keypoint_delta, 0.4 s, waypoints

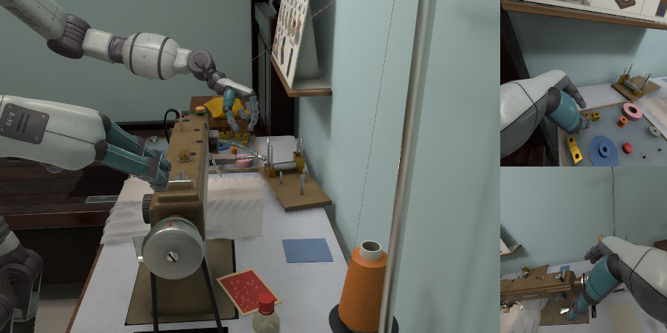R -185 240 537, 14 71 69, 98 0 -20, 119, tips 21 -14 152, 30 130 154, 6 130 155. L -29 485 1371, 7 80 -60, -100 6 -3, 11, tips 21 -36 153, 23 -80 155, 8 -55 92. Base. Camera 547, -1 41 91, 100 2 0

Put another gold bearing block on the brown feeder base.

R501500499499501500499501501t500500500i500500500m500500500 L503533476507498499498499500t500500500i500500500m500500500 B500500500
